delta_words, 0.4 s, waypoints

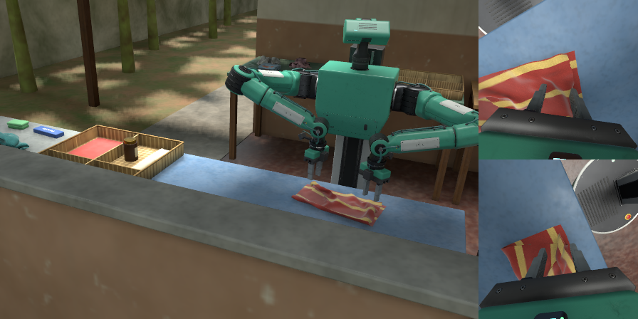R 331 838 1712, 0 100 1, 68 0 74, 45. L 525 841 1551, 0 100 0, 53 0 -85, 45. Base. Camera 903, 1 41 91, 100 -2 0

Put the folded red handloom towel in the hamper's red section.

R right 13 up 12 near 7 cw 11 L left 8 up 14 near 36 cw 25 B500500500
